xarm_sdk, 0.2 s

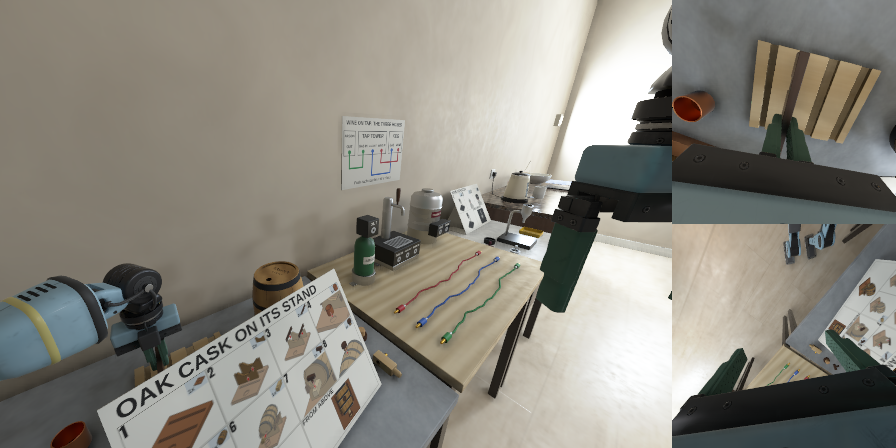R 355 -247 437, 0 0 -100, 0 100 0, 110. L 589 401 84, 0 1 -100, 62 -78 0, 9. Base. Camera 182 0 564, 94 0 -34, 0 -100 0
right.set_servo_cartesian([355.2, -247.1, 437.3, 179.9, 0.1, -180.0])
right.set_gripper_position(850)
left.set_servo_cartesian([588.6, 401.4, 83.8, -179.8, -0.5, 38.6])
left.set_gripper_position(69)
base.move(0.0, 0.0, 0.0)

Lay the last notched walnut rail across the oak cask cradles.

right.set_servo_cartesian([354.5, -246.9, 437.6, 179.9, 0.1, -180.0])
left.set_servo_cartesian([544.7, 394.5, 111.8, -179.9, 0.2, 36.1])
left.set_gripper_position(0)
base.move(0.1, -0.1, 0.0)
